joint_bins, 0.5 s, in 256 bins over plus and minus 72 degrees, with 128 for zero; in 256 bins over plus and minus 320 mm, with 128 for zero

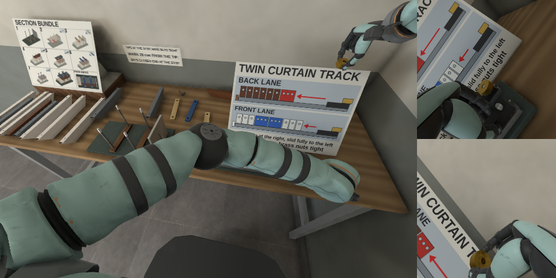R joints 92 71 -64 92 94 -74 61, 617 -246 328, 17 2 -98, 98 14 17, 15, tips 13 21 104, 13 58 106, 5 38 53. L joints 91 -13 -89 60 71 -97 126, 436 -217 41, 9 8 -99, -99 7 -8, 11, tips 13 -28 104, 18 -52 105, 3 -52 105. Torso joints 268. Base. Head 12 46. Camera 124 13 550, 61 14 -78, 20 -98 -2

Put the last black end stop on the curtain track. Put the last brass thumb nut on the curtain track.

128 128 128 128 128 128 128 1 128 128 128 128 128 128 128 128 128 127 129 127 129 125 130 129 0 128 128 128 128 128 128 128 128 128 128 128 128 128 128 128
